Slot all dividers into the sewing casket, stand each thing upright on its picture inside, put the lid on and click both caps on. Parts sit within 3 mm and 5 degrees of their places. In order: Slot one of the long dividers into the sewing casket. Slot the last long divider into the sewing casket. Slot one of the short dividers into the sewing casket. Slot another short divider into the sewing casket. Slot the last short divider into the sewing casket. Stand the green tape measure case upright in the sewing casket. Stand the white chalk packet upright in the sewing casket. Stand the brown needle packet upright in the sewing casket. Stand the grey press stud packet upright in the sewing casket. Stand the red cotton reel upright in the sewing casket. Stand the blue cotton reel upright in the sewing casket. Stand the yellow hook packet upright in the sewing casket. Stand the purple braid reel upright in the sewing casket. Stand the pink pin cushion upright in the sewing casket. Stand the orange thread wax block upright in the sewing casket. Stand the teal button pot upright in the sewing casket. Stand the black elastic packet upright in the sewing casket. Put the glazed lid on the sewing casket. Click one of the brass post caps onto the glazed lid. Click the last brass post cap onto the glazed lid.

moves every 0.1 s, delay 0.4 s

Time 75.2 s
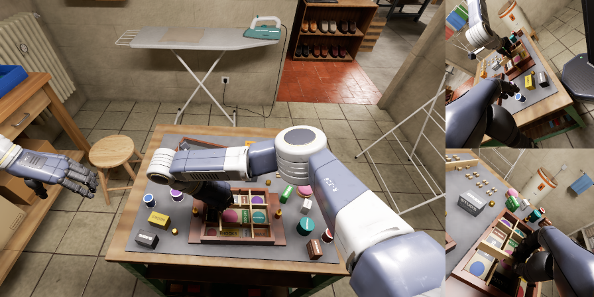C548 R497651331506600500600494500000t515540625i525555626m506556625r490543556l478542551e538580319 L401622321500600500400500493096t515512623i521394624m504394625r487393622l472396602e380590250

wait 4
R502501499500502500500
R501503499500504499500
R500504498500506498500
R500504498500505498500
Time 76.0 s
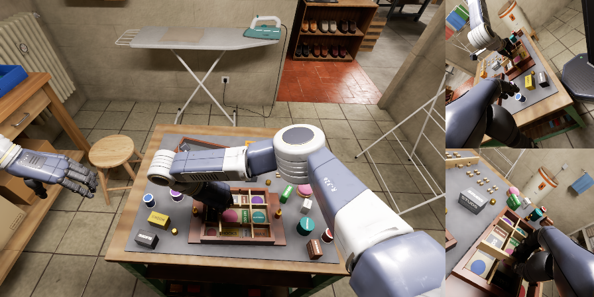C548 R497652331505600499600495500000t515540625i525555626m506556625r490543556l478542551e538579319 L401621321500600500400500493096t515512623i521394624m504394625r487393622l472396602e380589250

R501503499498502499500
R502502500497500500500
R502502501497500501500
R501502500498500501500
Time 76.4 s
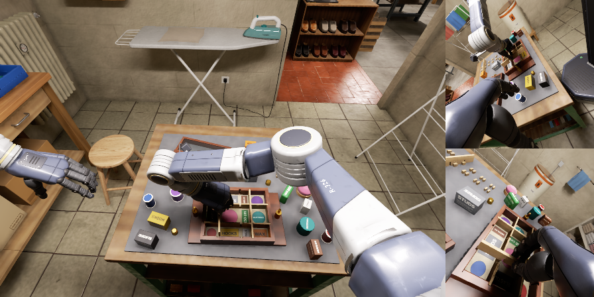C548 R497654331507600499599493493000t515540625i525555626m506556625r490543556l478542551e535581318 L401621321500600500400500493096t515512623i521394624m504394625r487393622l472396602e380589250

R501501499499500500500
R501500499
hold
hold
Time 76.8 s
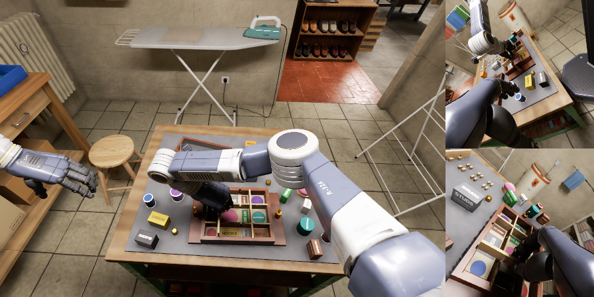C548 R497655331507600495599492493000t515540625i525555626m506556625r490543556l478542551e535581318 L401621321500600500400500493096t515512623i521394624m504394625r487393622l472396602e380589250

R501499500
R500499501
R500500501500501500500
hold
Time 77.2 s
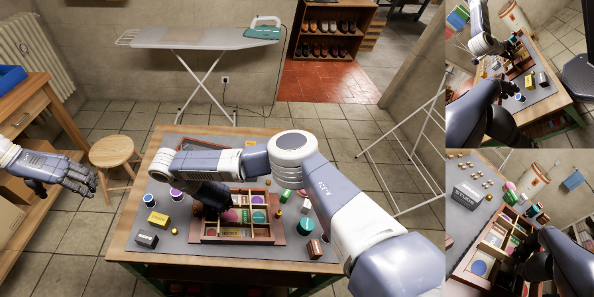C548 R497655331508600494599492493000t515540625i525555626m506556625r490543556l478542551e535582318 L401621321500600500400500493096t515512623i521394624m504394625r487393622l472396602e380589250

R502501499502500500500
R502501499503500500500
R502501499503500500500
R500502499503500500500
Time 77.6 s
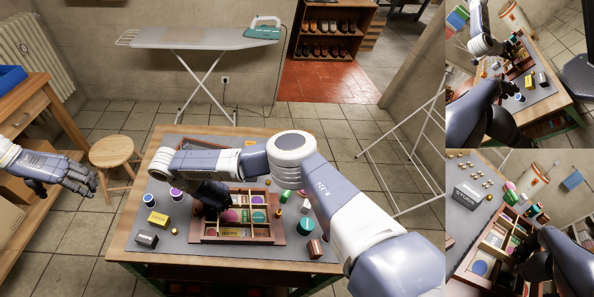C548 R497655331508600494599492492000t515541625i525555626m506556625r490543556l478542551e534582317 L401621321500600500400500493096t515512623i521394624m504394625r487393622l472396602e380589250

R500502499
R501502499502500500500
R502502498
R501503499
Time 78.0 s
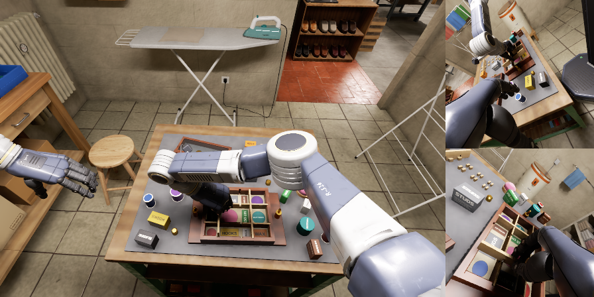C548 R497656331508600498599492492000t515541625i525555626m506556625r490543556l478542551e535582317 L401621321500600500400500493096t515512623i521394624m504394625r487393622l472396602e380589250

R501504499
R501505499
R501505499
R501505499
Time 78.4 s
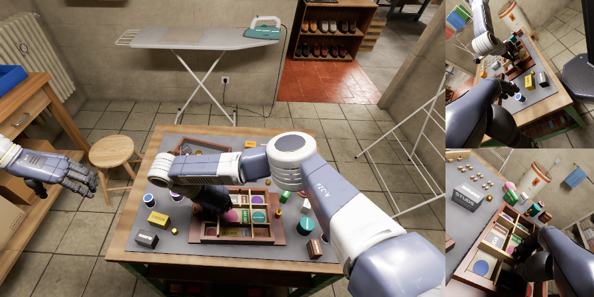C548 R497657331508600500599492491000t515541625i525555626m506556625r490543556l478542551e535583317 L401621321500600500400500493096t515512623i521394624m504394625r487393622l472396602e380589250

R501505499
R501505499
R501505499i497490496
R501505499
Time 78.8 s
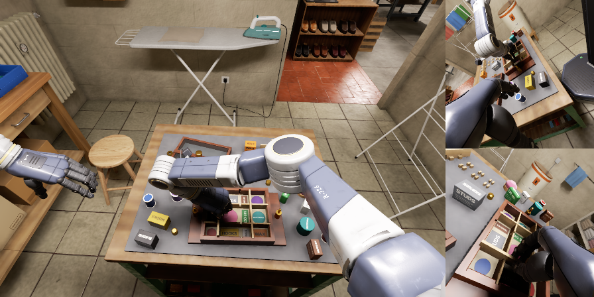C548 R497659331508600500599492492000t515541625i525555626m506556625r490543556l478542551e534584317 L401621321500600500400500493096t515512623i521394624m504394625r487393622l472396602e380589250

R501504499
hold
hold
R501500499t502509497i498495498m500496498
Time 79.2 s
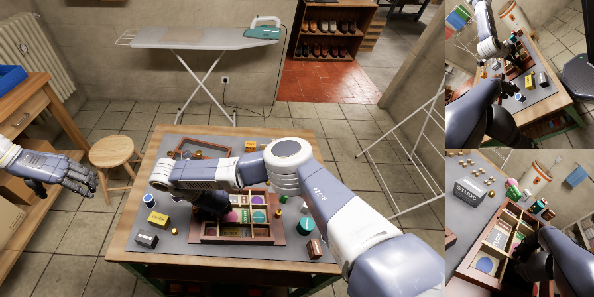C548 R497662331508600500599492492000t515541625i525555626m506556625r490543556l478542551e534585316 L401621321500600500400500493096t515512623i521394624m504394625r487393622l472396602e380589250

Rt499500500i500499500m500499500
Rt500498500i500501500m500501500
Rt500497500i500503500m500503500
R501499499t501497500i500504500m500504500
R501499499t500494500i500505500m500505500r500499502l500499501
Rt500496500i500503500m500502500r500497503l501498504
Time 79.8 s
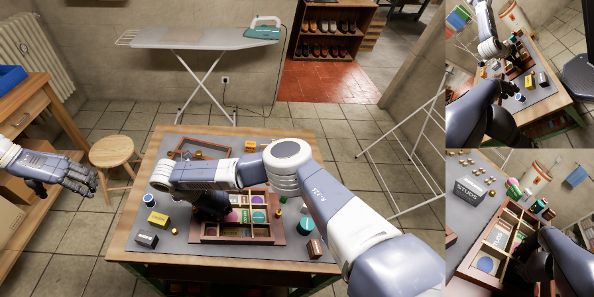C548 R497662331508600500599492492002t514539625i524556626m506557625r490543556l478542551e533586316 L401621321500600500400500493096t515512623i521394624m504394625r487393622l472396602e380589250

R501499499m500499500r500498506l500499503
R501491499r500499504l501498505e500493502
R502480499r500500503l500500503e503487505
R503469501500498500500i500499500r500500502l500500503e505479508
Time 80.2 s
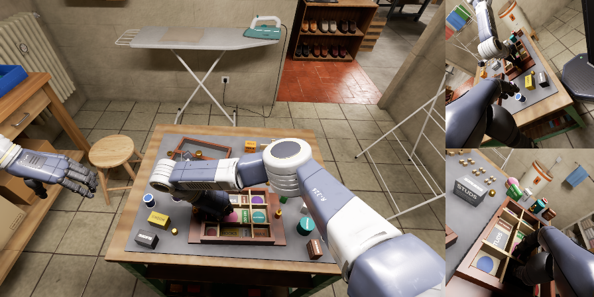C548 R497662331508600500599492492011t515535625i524560626m506562625r490542557l478542551e534586316 L401621321500600500400500493096t515512623i521394624m504394625r487393622l472396602e380589250

R505462504500494500500r500500502l500500502e505465511
R515467515500487500500r500500502e512457511
R527478529500479500500t500499499i500502499m500502500r500500502e522457509
R535489538500475501500t500497499m500503500r500500502l500500501e530465507
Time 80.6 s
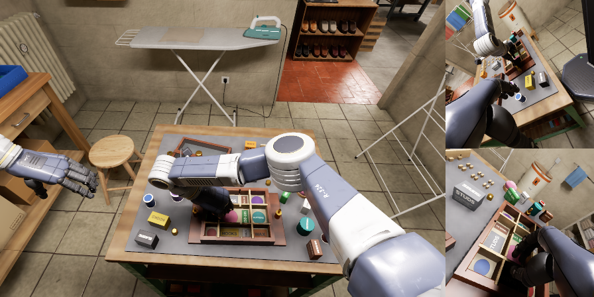C548 R497657331508600500599492492012t515533625i524561626m506560625r490540562l478540557e534583317 L401622321500600500400500493096t515512623i521394624m504394625r487393622l472396602e380589250

R538496541499474500500i500503500e534477505
R538499542499473500500t500498500e537482501
R537499542500473500500l501499501
R536499541501473500500
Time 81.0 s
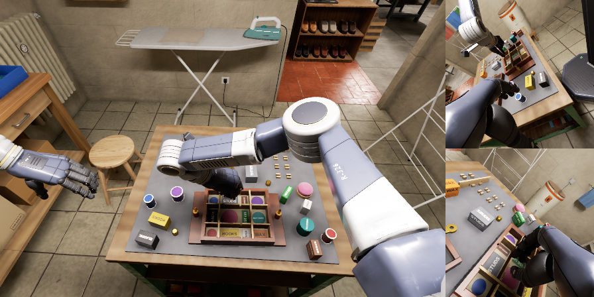C548 R505645341507600502598493517013t515533624i524560625m506561625r490540565l478540558e541567322 L401622321500600500400500493096t515512623i521394624m504394625r487393622l472396602e380590250

R537498541501473501500e539487494
R537499542500473501500e537488492
R537500542500473501500e539495489
R537500542500473501500e543508486
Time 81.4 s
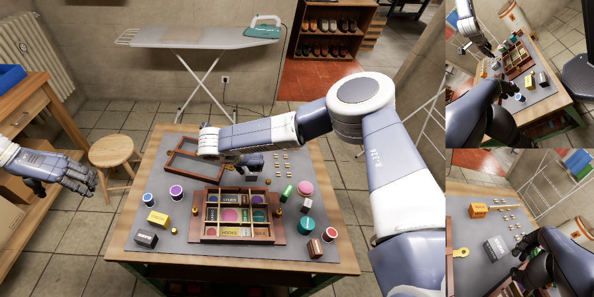C548 R521643360506600504583493555017t515530624i524563625m506563625r490540566l479539560e557555322 L401620321500600500400500493096t515512623i521394624m504394625r487393622l472396602e379589250

R537499542501473501500e537508486
R537500542501474501500
R536500541500474501500
R531505536500478501500
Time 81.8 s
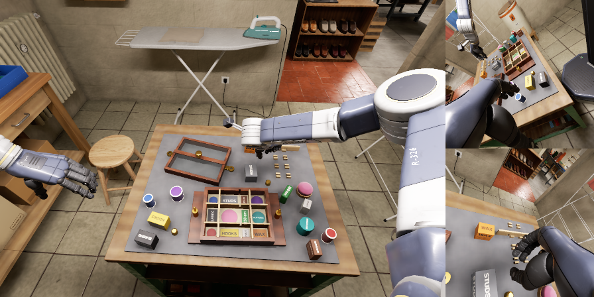C548 R537644379503600504553495584018t515530624i524563625m506563625r490540566l479539560e575552319 L401622321500600500400500493096t515512623i521394624m504394625r487393622l472396602e379590250

R525512529501484501500
R515517519502491500500e496523502
R507519508e493518503
R501514501e494513503
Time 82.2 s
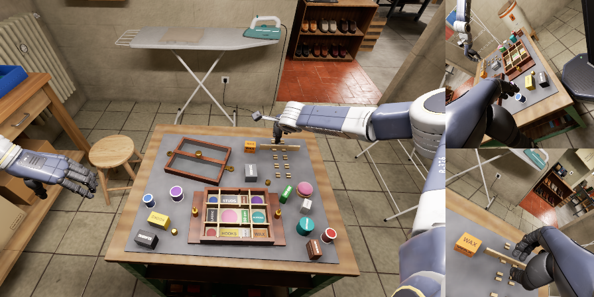C548 R553645398501600504516496599018t515530624i524563625m506563625r490540566l479539560e588555313 L401622321500600500400500493096t515512623i521394624m504394625r487393622l472396602e379590250

Re497506501
R499500499500500501500
R500499499
hold
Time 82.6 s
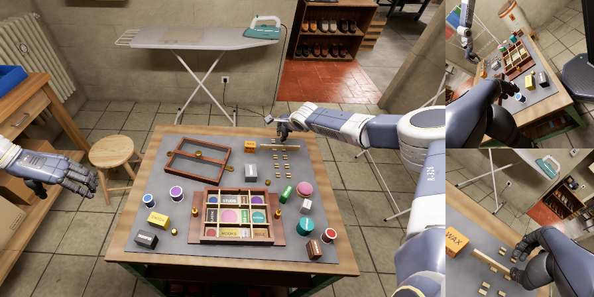C548 R558652405501600505504495600018t515530624i524563625m506563625r490540566l479539560e588564313 L401622321500600500400500493096t515512623i521394624m504394625r487393622l472396602e379589249

R500500499
R500506498
R500514498
R500520498
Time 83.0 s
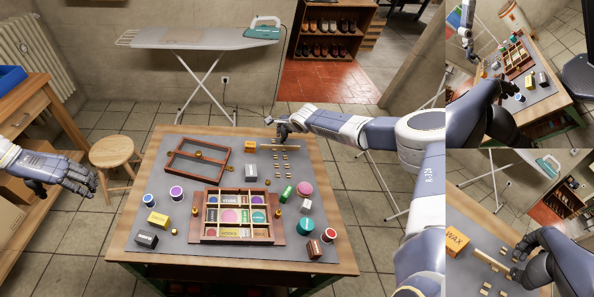C548 R558653405500600505504495600018t515530624i524563625m506563625r490540566l479539560e588565313 L401621321500600500400500493096t515512623i521394624m504394625r487393622l472396602e379589250

R500521498
R501519498e490513504
R501515499e490510504
R500508499e494509502
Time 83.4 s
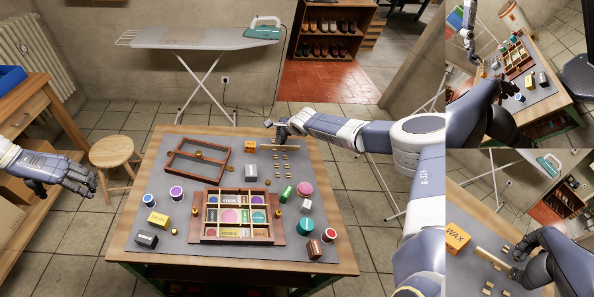C548 R558657405500600505504495600018t515530624i524563625m506563625r490540566l479539560e587568313 L401622321500600500400500493096t515512623i521394624m504394625r487393622l472396602e379590250

hold
hold
Rt500502500i500497500m500498500
Rt500504500i500494500m500495500
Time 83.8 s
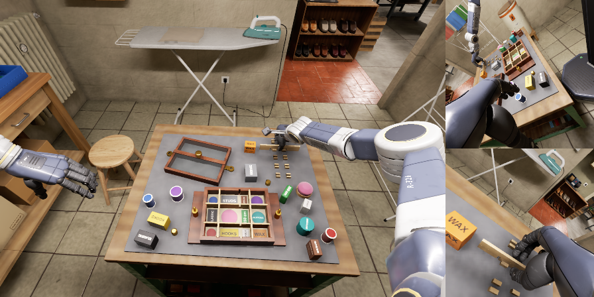C548 R558665405500600505504495600018t515530624i524563625m506563625r490540566l479539560e584574314 L401621321500600500400500493096t515512623i521394624m504394625r487393622l472396602e379589249

hold
Rt500504500i499494500m500495500
Rt500504500i499494500m500495500
Ri500494500m500495500
Rt500504500m500495500
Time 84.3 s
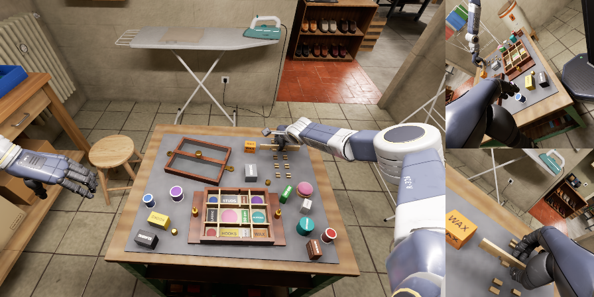C548 R558665405500600505504495600012t515533624i524559626m506560625r490540566l479539560e584574314 L401621321500600500400500493096t515512623i521394624m504394625r487393622l472396602e379589250

Rt501502499i500497499m500499499
Rt501509497i498495498m500498498r500500499l500500498
Rt502515494i497492496m500495496r500500497
Rt502516494m500494497l501500497
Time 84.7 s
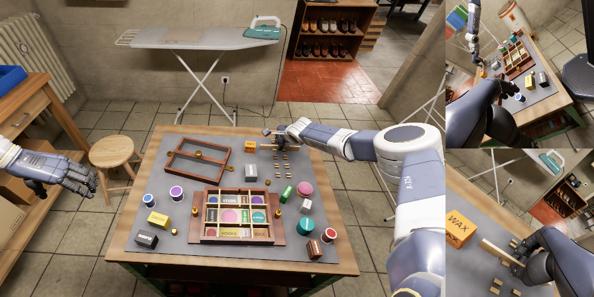C548 R558665405500600505504495600003t515536624i524554626m506555625r490540566l479539560e584574314 L401621321500600500400500493096t515512623i521394624m504394625r487393622l472396602e379589250

Ri498491496m499493497r500500497
Rr500500497l501501497
Rr500500497
Rr500500497l500500498
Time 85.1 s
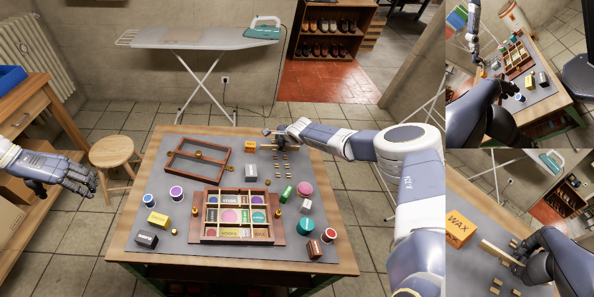C548 R558665405500600505504495600001t515537624i524553626m506554625r490540565l479539558e584574314 L401622321500600500400500493096t515512623i521394624m504394625r487393622l472396602e379590250

Rm500494497r500500497l500500498
hold
Rr500501498l500501498
R500499497
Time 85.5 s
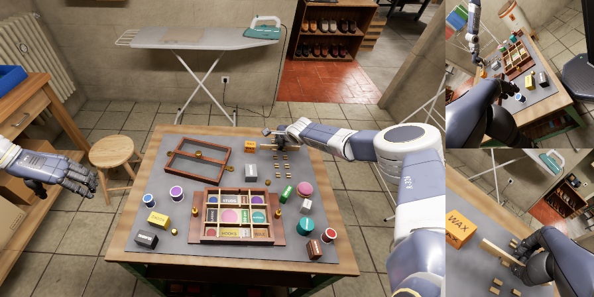C548 R558665405500600505504495600000t515538624i524553625m506553625r490540560l479540555e584574314 L401621321500600500400500493096t515512623i521394624m504394625r487393622l472396602e379590250

hold
Rr499501499l500501499
hold
hold
R500491498r500502499e503499499
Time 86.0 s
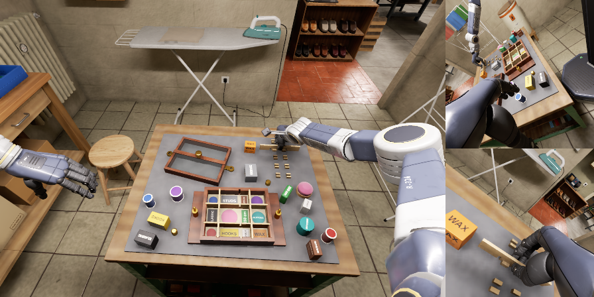C548 R558665405500600505505495600000t515538624i524553626m506553625r490540558l479540552e584574314 L401621321500600500400500493096t515512623i521394624m504394625r487393622l472396602e379590249

R500482498e508496497
R500472498e510489497
R499466496
R495464488500494500500
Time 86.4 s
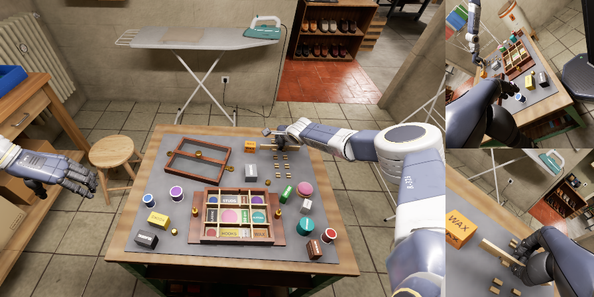C548 R558665405500600505504495600000t515538624i524553626m506553625r490541557l478541551e585573314 L401621321500600500400500493096t515512623i521394624m504394625r487393622l472396602e379590249

R488466479500486500500
R483479469500480500500e521482487
R478493461500476500500e520489486
R476500458499474500500e519497486
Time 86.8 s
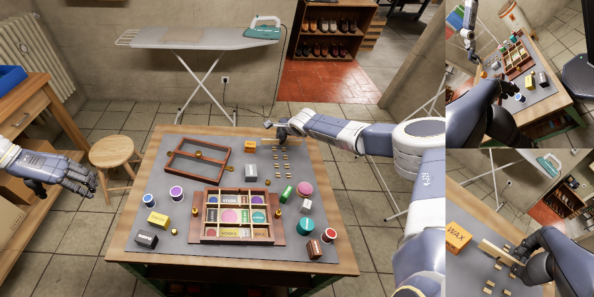C548 R558654404500600506504494600000t515538624i524553625m506553625r490543556l478541551e589568312 L401621321500600500400500493096t515512623i521394624m504394625r487393622l472396602e379589250

R476501458499474500500e517502486
R476500458500474501500e516507485
R475500457500473501500
R475500457499473500500
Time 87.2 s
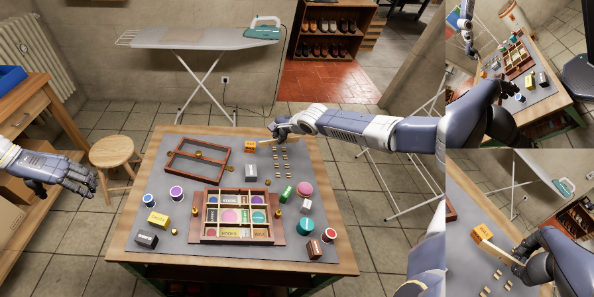C548 R550645392499600506476494597000t515538624i524553625m506553625r490543556l478541551e599560306 L401621321500600500400500493096t515512623i521394624m504394625r487393622l472396602e379590250

R476500458499474500500
R476500458499474501500
R475501458499474501500e504517493
R475500458500474500500
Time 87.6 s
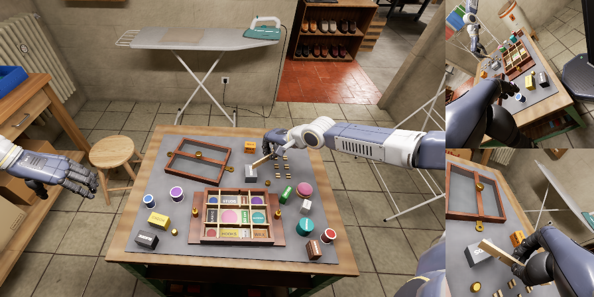C548 R538646371497600505436495577000t515538624i524553625m506553625r490543556l478541551e607564298 L401622321500600500400500493096t515512623i521394624m504394625r487393622l472396602e379590250

R476500459500474500500
R476500459499474501500
R477501459499475500500e494510505
R480504463499481500500e493505507
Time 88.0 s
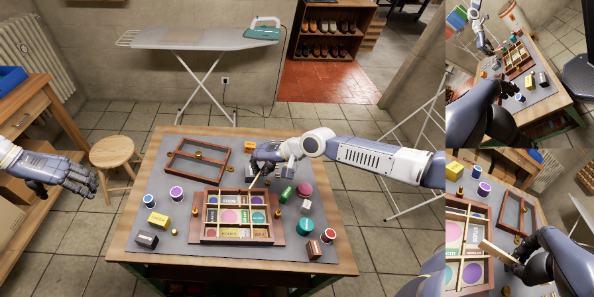C548 R529646355496600503414495550000t515538624i524553625m506553625r490543556l478541551e610569295 L401622321500600500400500493096t515512623i521394624m504394625r487393622l472396602e379590250

R484509470500488500500e494506505
R490514482500494500500e495509503
R496516492e495511502
R499511497e497507501
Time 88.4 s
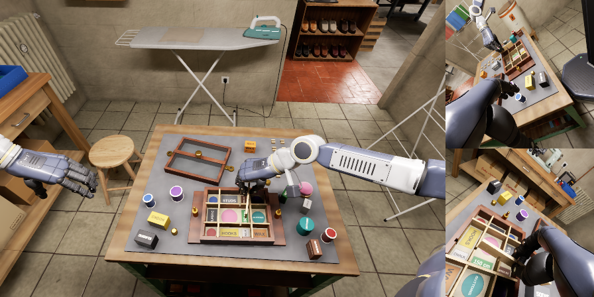C548 R517646335495600501400495509000t515538624i524553625m506553625r490543556l478541551e608574295 L401621321500600500400500493096t515512623i521394624m504394625r487393622l472396602e379589250

hold
hold
hold
hold
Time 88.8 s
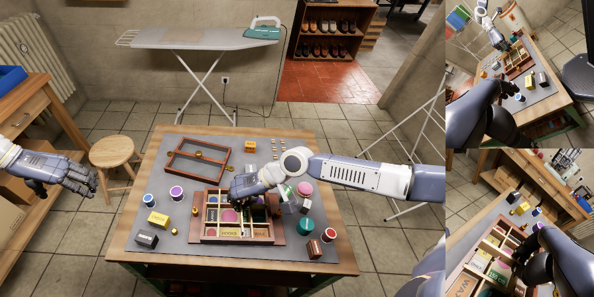C548 R513651328496600500400496501000t515538624i524553625m506553625r490543556l478541551e607578296 L401622321500600500400500493096t515512623i521394624m504394625r487393622l472396602e379590250

hold
R501499500
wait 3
R501501500501501501500
R502503500502501501500
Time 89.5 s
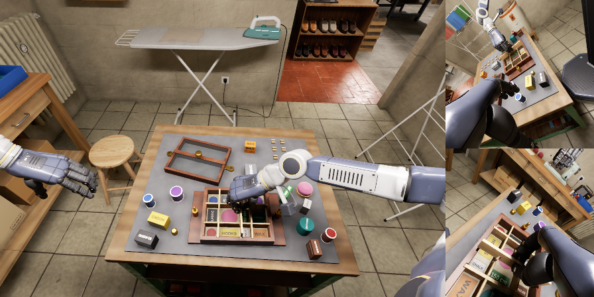C548 R513652328495600500400495501000t515538624i524553625m506553625r490543556l478541551e606578296 L401622321500600500400500493096t515512623i521394624m504394625r487393622l472396602e379590250

R502504500503501501500
R502504499503502501500
R501503498503501501500
R501502498504500500500
R500502498504500500500
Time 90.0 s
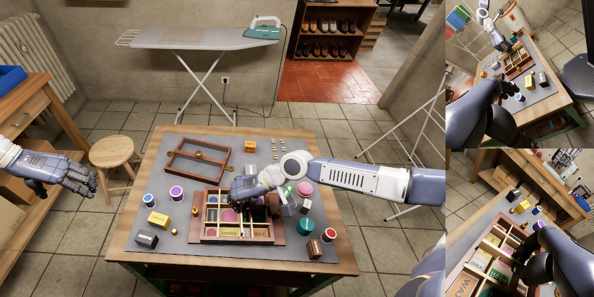C548 R514653329495600501400495502000t515538624i524553625m506553625r490543556l478541551e607579295 L401622321500600500400500493096t515512623i521394624m504394625r487393622l472396602e379590250

R500502498
R501501498501500500500
R501500499
hold
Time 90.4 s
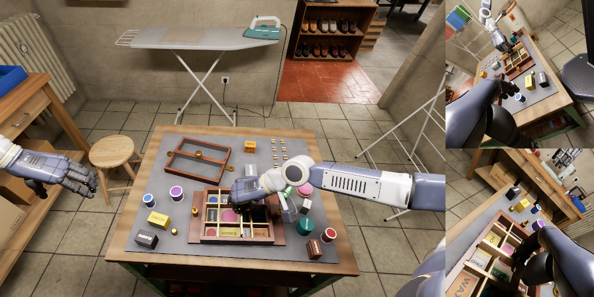C548 R514655329494600507400494503000t515538624i524553625m506553625r490543556l478541551e608579294 L401622321500600500400500493096t515512623i521394624m504394625r487393622l472396602e379590250

hold
hold
R501499497
R501500497
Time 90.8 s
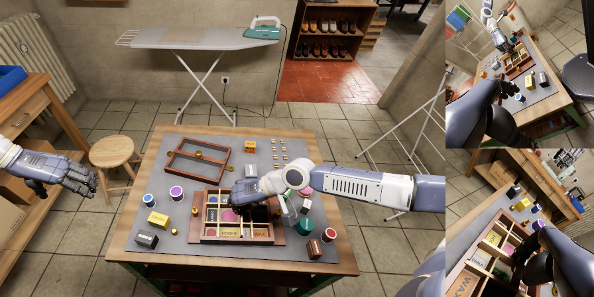C548 R514655328494599509400493503000t515538624i524553625m506553625r490543556l478541551e608580293 L401622321500600500400500493096t515512623i521394624m504394625r487393622l472396602e379590250

R500501498499501499500
R500501499
R501501499498500500500
R501501500497500501500
R500501500497500500500
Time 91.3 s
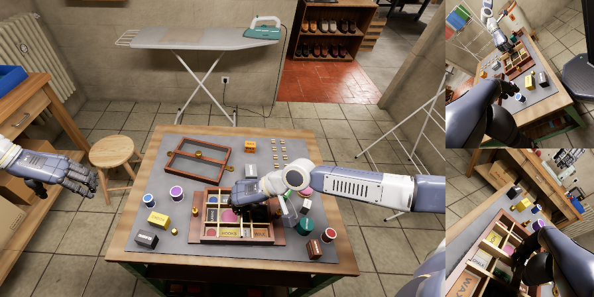C548 R514655328494599509400494503000t515538624i524553625m506553625r490543556l478541551e608579293 L401622321500600500400500493096t515512623i521394624m504394625r487393622l472396602e379590250

R499501500498500500500
R500501500
R501502500499500500500
R501503500
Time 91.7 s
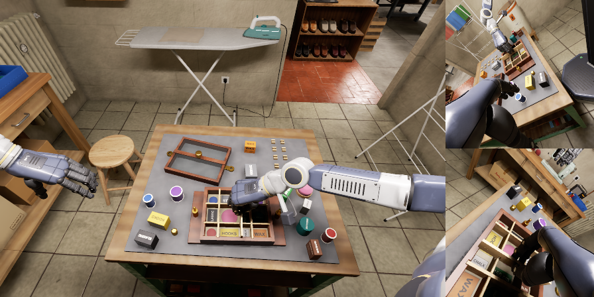C548 R514656328494600505400494504000t515538624i524553625m506553625r490543556l478541551e608580294 L401622321500600500400500493096t515512623i521394624m504394625r487393622l472396602e379590250

R501504500
R501505499
R501505499e498502501
R501505499e498501502
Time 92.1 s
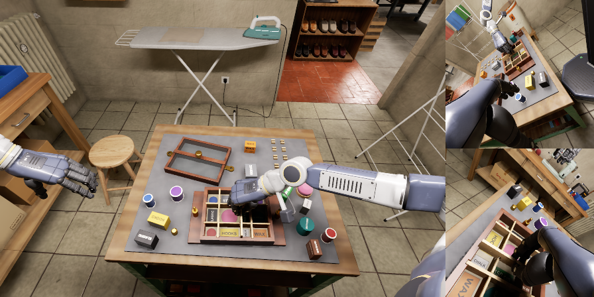C548 R514657328494600503400494504000t515538624i524553625m506553625r490543556l478541551e607581294 L401622321500600500400500493096t515512623i521394624m504394625r487393622l472396602e379590250

R501505499
R501505499
R501505499
R501506499
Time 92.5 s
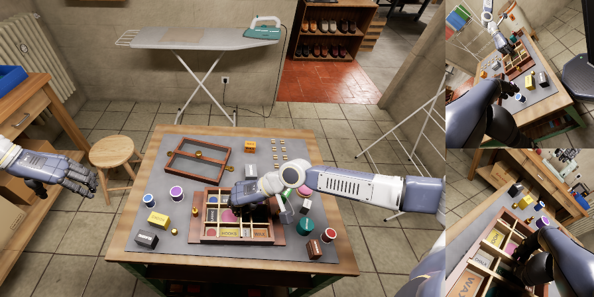C548 R514660329494600503400494504000t515538624i524553625m506553625r490543556l478541551e606583294 L401622321500600500400500493096t515512623i521394624m504394625r487393622l472396602e379590250

R501504499
hold
hold
Rt500507498i499495499m500497499
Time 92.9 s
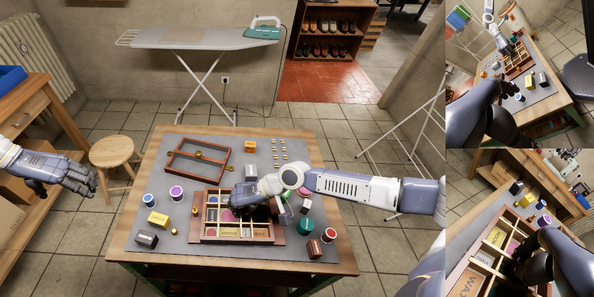C548 R514662328494600503400494504000t515538624i524553625m506553625r490543556l478541551e606584294 L401621321500600500400500493096t515512623i521394624m504394625r487393622l472396602e379589250

Rt500499500i500499500m500499500
R501499499t500498500i500501500m500501500
Rt500497500i500503500m500503500
Rt500497500i500504500m500504500
Rt500498500m500503500
R500498499t500501500i500504500m500503500r500499502l500499502
R500489499t500501500r500499504l501497503
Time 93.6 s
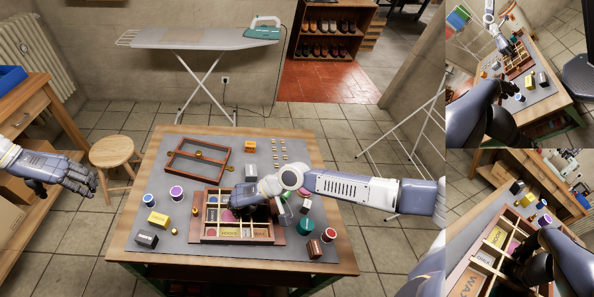C548 R514662329495600503400494504004t515536624i524554626m506555625r490543556l478541551e606584294 L401622321500600500400500493096t515512623i521394624m504394625r487393622l472396602e379589250

R500479499t500500501l500498505
R501469499500501500500m500501500r500499506e506478503
R505462501500505500500l500500502e508471501
R519464508499512499500r500499505l501500502e516470490
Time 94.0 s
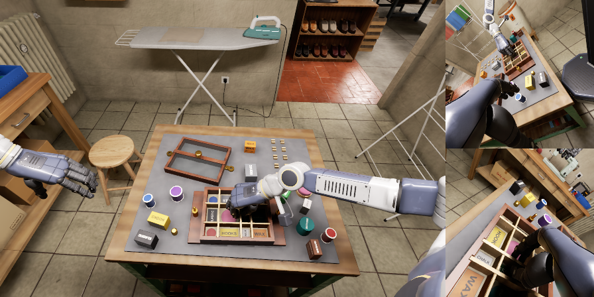C548 R514662328495600503400494504009t515534624i524558626m506559625r490542557l478541552e606584294 L401621321500600500400500493096t515512623i521394624m504394625r487393622l472396602e379589250

R535472516499519499500t500497499i500503499m500503500r500500502e520474480
R547485521499523499500t500488499i500511499m500511500r500500502l501500502e520482474
R554496524498523499500t500488500i500512500m500511500l500500502e517487474
R554500524498523499500
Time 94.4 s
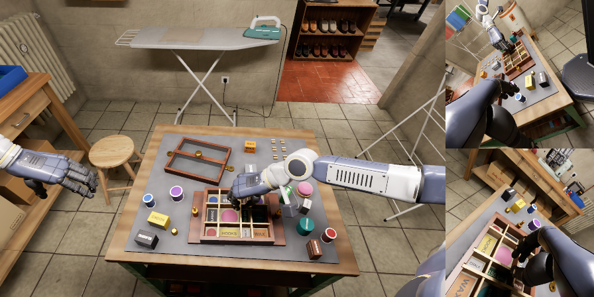C548 R516648329495600503401495510011t515534625i524560626m506560625r490541564l478539557e609575294 L401622321500600500400500493096t515512623i521394624m504394625r487393622l472396602e379590250

R550502523498522498500m500503500
R541508519498518498500
R531515514499513499500e503504493
R518519507500507500500e500509498
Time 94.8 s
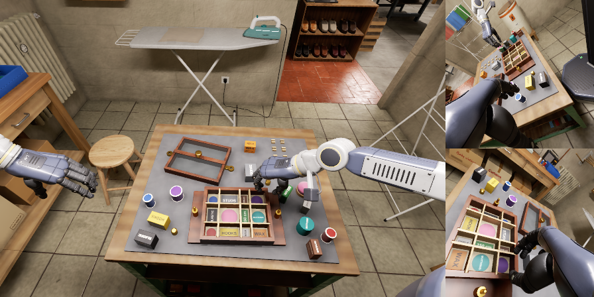C548 R537642340498600502410497543032t514524624i524570625m506570625r490541566l479539559e617565284 L401621321500600500400500493096t515512623i521394624m504394625r487393622l472396602e379589250

R507518502
R502511500
hold
hold
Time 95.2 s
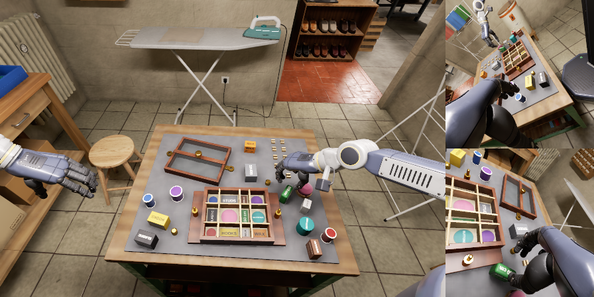C548 R553647348499600500423500564035t514521625i524572626m506572625r490541566l478539559e621565277 L401621321500600500400500493096t515512623i521394624m504394625r487393622l472396602e379590250

hold
hold
hold
Rt501497501i499505501m500496498
Rt501487502i497516502m499483487
